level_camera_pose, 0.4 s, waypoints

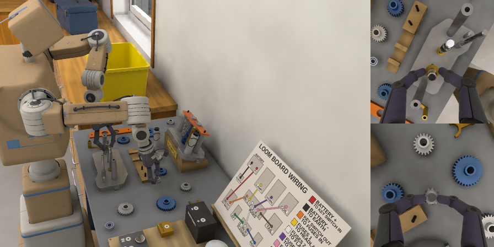R -56 961 1141, 29 95 -5, -17 0 -99, 19, tips 0 -20 130, 0 16 131. L -283 898 1274, 23 96 -17, -61 1 -79, 24, tips 0 21 146, 0 -20 146. Base. Camera 1865, 3 51 86, 100 -7 0
R486740535529595495483500401019t500500500i500500500 L429724568523596483439501421024t500500500i500500500 B500500500

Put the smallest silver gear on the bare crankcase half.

R486740535529595495483500401004t500514492i500477485 L429740568523596483439501421009t500496499i500506499
